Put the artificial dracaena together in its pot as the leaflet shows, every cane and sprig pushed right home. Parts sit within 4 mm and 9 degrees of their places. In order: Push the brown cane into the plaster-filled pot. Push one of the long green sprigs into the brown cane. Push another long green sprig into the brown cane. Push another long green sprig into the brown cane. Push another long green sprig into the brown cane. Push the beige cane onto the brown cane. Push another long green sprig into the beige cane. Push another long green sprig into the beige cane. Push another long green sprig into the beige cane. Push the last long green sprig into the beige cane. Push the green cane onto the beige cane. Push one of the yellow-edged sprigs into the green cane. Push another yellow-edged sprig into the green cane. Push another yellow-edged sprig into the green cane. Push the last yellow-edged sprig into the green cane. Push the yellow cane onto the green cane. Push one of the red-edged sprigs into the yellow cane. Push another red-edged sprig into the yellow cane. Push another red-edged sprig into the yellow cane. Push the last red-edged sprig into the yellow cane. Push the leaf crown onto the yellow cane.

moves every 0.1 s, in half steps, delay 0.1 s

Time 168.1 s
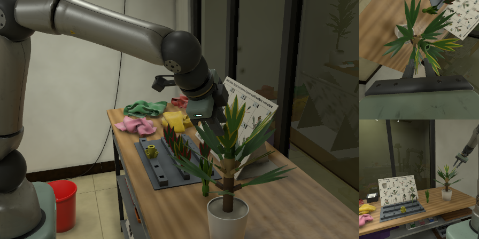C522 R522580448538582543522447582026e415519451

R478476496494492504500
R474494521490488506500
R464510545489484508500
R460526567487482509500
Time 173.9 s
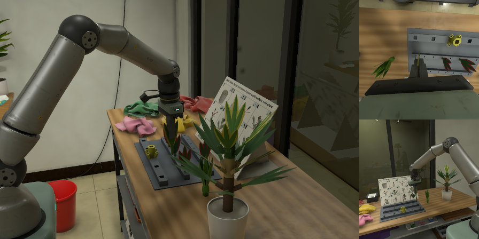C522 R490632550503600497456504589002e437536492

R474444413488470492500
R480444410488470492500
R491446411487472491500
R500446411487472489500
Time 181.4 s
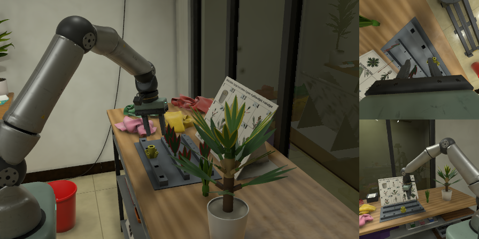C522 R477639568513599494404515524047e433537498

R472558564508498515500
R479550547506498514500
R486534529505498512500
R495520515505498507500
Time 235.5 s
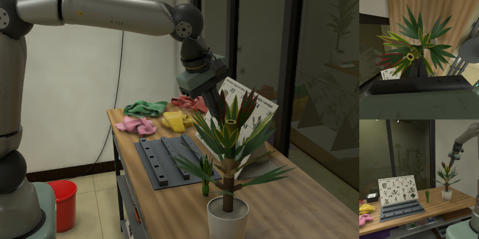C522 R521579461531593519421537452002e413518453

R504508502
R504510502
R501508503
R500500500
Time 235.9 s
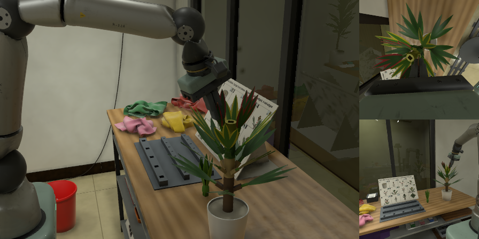C522 R522581461531593519421537452002e413519453

hold
hold
hold
hold
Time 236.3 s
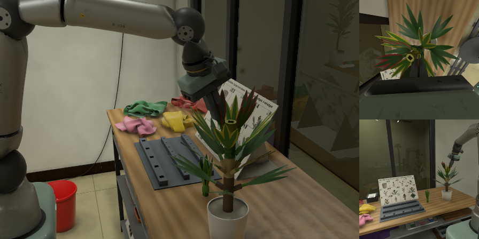C522 R522580461531593519421537452002e413519453

hold
R500500500500500500524
hold
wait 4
R496490498
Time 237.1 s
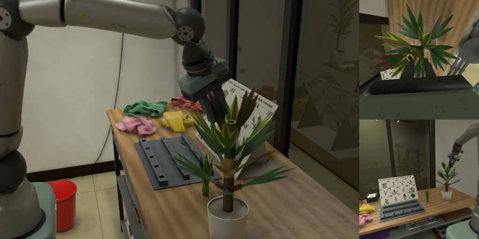C522 R522580461531593519421537452026e413519453

R491476496
R485458490
R479444488
R478438487
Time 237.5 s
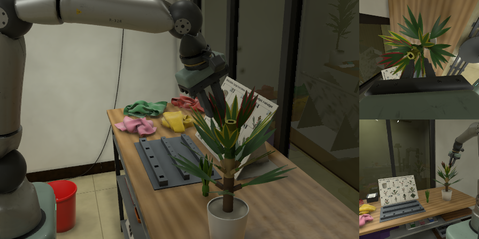C522 R520575460531593519421537452026e411518453

R477438488
R471452499497500501500
R464472518492500503500
R457498546489500504500
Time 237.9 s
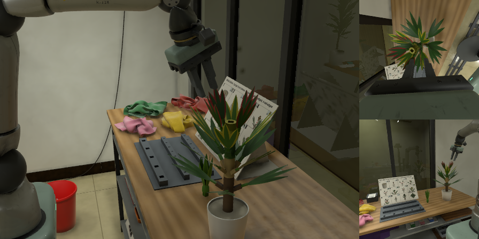C522 R515563458531593519420536452026e406517454

R454520566487498503500
R459538578487498505500
R472554584487498505540
R488566583487498503540
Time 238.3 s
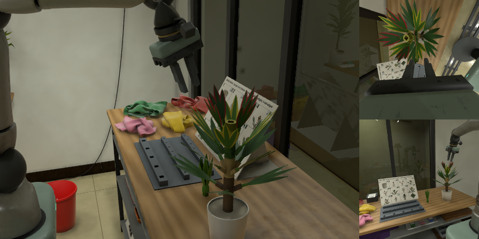C522 R505566471529595510420530448026e398516458

R496570581487498503533
R506572579489498504500
R512576575489500504500
R515578572487500503500
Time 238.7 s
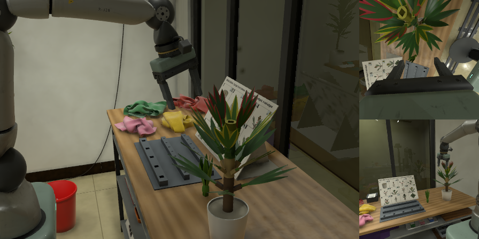C522 R504581489526596501420523444079e403516460

R518580571488500501500
R522580569490500502500
R523580565489500504500
R527582563487500503500
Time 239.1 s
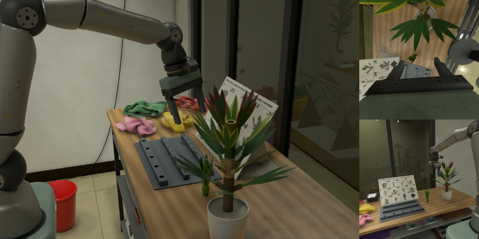C522 R508599505524597493420516443079e418520464

R528584561487500503500
R526586555487502505500
R525584548485502504500
R522576537486502502500
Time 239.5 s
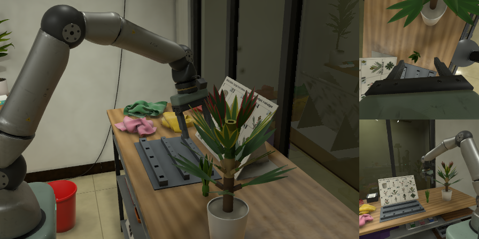C522 R514617518521596483419507442079e436530474

R515562528488502501500
R509544513491500500500
R504526504494500499500
R502512501
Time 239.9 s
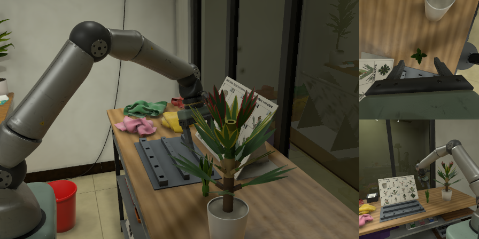C522 R517632525519594473418501443079e446539484

hold
R500500500
hold
hold
R502508496
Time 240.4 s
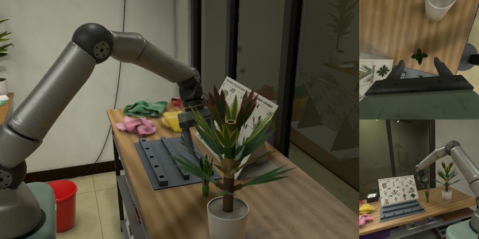C522 R517633525520594472418500443079e447540485

R504518493
R508536488
R510552485
R512558484
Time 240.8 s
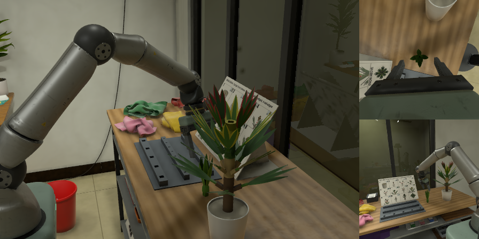C522 R518637524520594472418500443079e448541485

R512554484
R508540488
R504526493
R502512496
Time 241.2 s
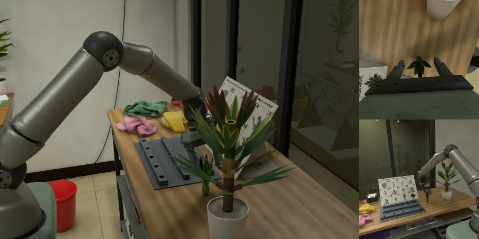C522 R521649520520594472418500443079e452545485

hold
hold
R500498500500500500460
R500498500500500500460
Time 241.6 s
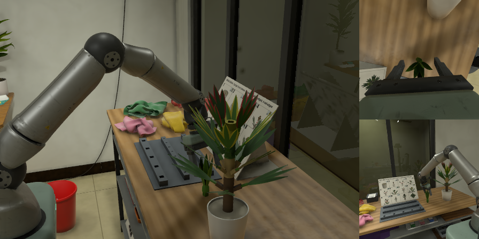C522 R521650520520594472418500443079e453546485

R500500500500500500460
R500500500500500500490
R500500500500500500490
R500500500500500500490
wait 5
R500490500
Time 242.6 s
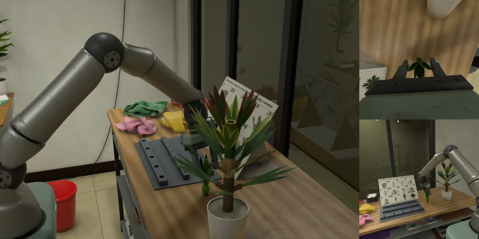C522 R521650520520594472418500443057e453546485

R500476500
R502454501500494500500
R502434501500490500500
R504414497500488500500
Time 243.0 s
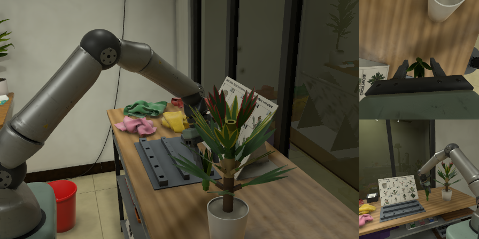C522 R521643520521594473420500440057e451543484

R506400496500484500500
R508394493501482498500
R511392492501484498500
R512392490501484498500
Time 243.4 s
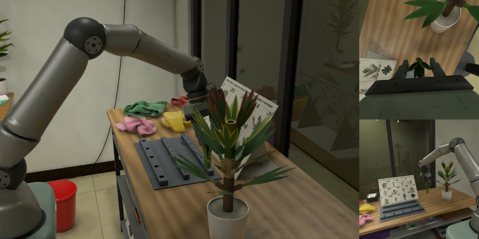C522 R523620519525594476428501431057e444536479

R512394488500484500500
R514392485500484500500
R518394482501484498500
R517396479503484499500
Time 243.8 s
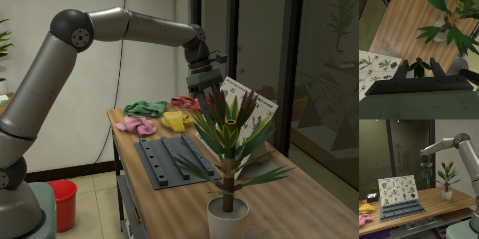C522 R526596516528594480437502423057e438531474

R516394477500484500500
R519396471500484500500
R519400467501484498500
R520402461503482499500
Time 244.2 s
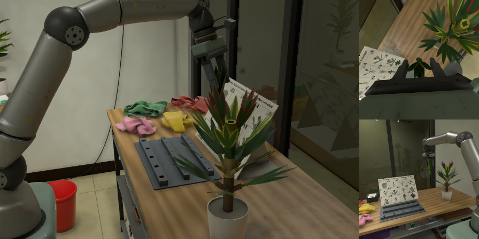C522 R529573510531594484447503415057e436529471

R520404456502482501500
R521410444499482502500
R519420434497480501500
R515436420498480499500
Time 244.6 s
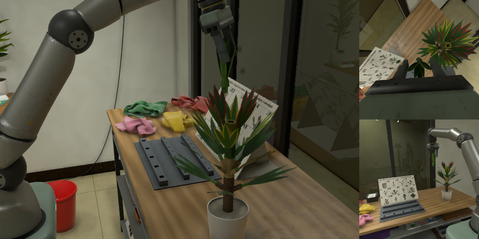C522 R534552499532594489460503408057e439530468

R511458410499482502500
R505486404497484501500
R499516403496486500500
R489540414496490500500e452472445
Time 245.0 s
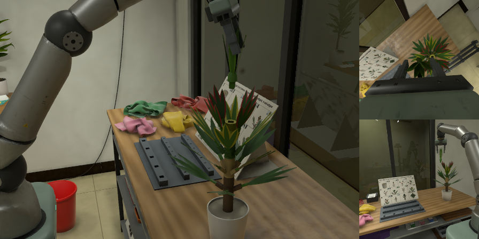C522 R536546479533594492473501404057e440530461

R489556432e452476456
R494556459e464482478
R494544481
R496530494
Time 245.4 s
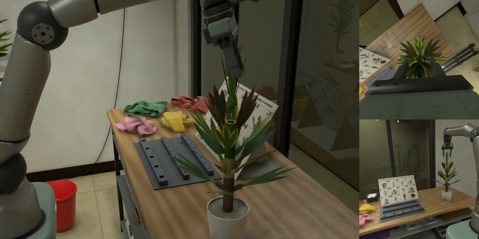C522 R534557466533594492476500403057e430525452

R499516497
hold
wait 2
R501502503
R499506502
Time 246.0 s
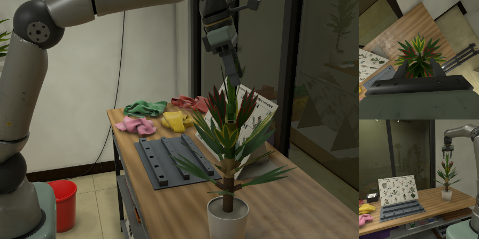C522 R534560466533594492476500403057e428524451

R499510502498500499500
R500510500
R500510500
R500510500
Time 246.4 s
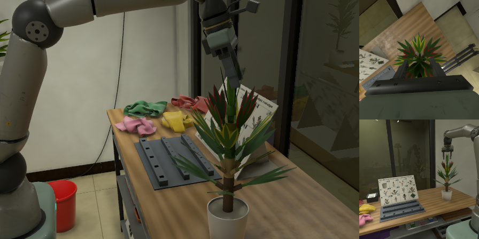C522 R534562466533594491476499403057e427523451

R500508500
R500508500
R500510500
R500510500
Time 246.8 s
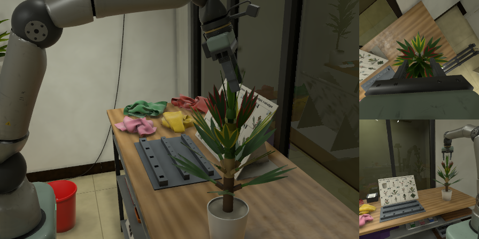C522 R534564466533594491476499403057e427523451

R500510500
R500508500
R500508500
R500510500
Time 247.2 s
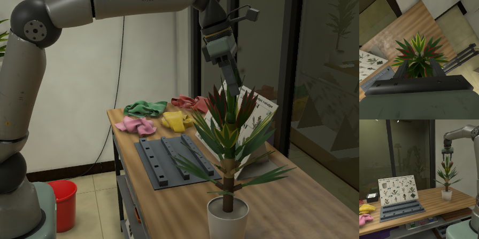C522 R534566466533594491476499403057e427523451

hold
hold
hold
R500504500499500502514
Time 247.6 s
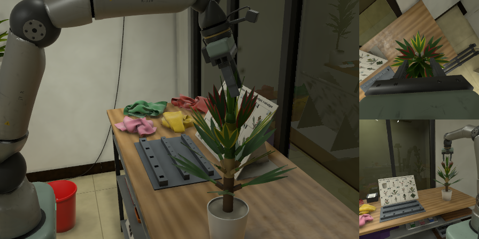C522 R533566466534594491476499403057e426523451

R501500498499500502512
hold
R500498500
hold
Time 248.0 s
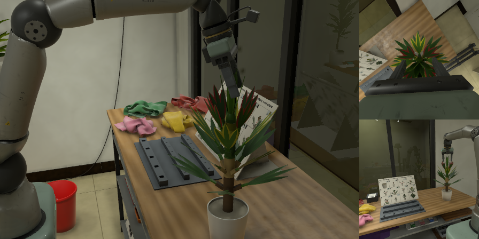C522 R533566466533594491476499403069e427523451

hold
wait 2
R497490501
R492478503
R485462504
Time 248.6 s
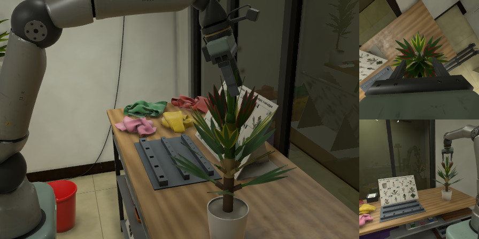C522 R533565466533594491476499403069e427523451

R482446505
R477436506
R474432507
R463438506
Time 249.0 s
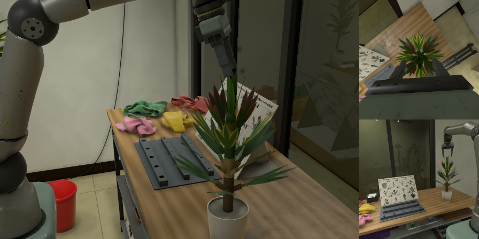C522 R529553467533594491476499403069e425522452

R450452502
R427466499
R408482497
R400498495
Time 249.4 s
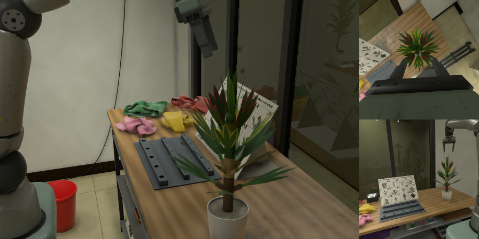C522 R515543468533594491476499403069e415519454

R403508492500500500540
R416512490
R431512490
R454508493
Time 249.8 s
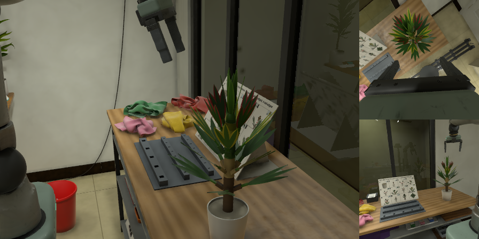C522 R495545466534594491476499403109e391515461

R473502496
R489500499
hold
hold
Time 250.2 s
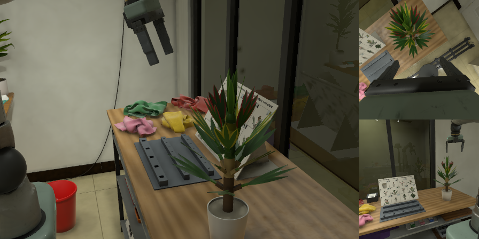C522 R490545465533594491476499403109e384516464

hold
hold
hold
hold
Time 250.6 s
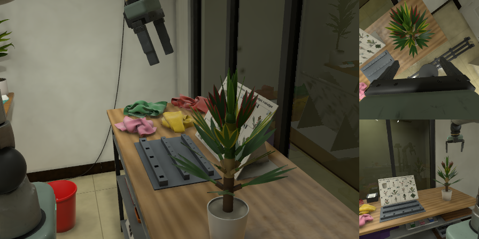C522 R490545465533594491476499403109e384516464

hold
hold
hold
hold
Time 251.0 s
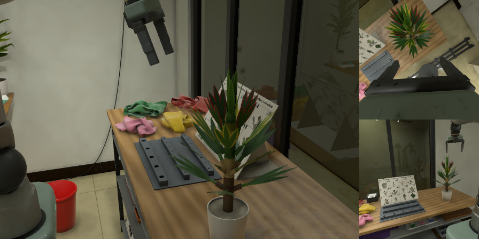C522 R490545465533594491476499403109e384516464

done
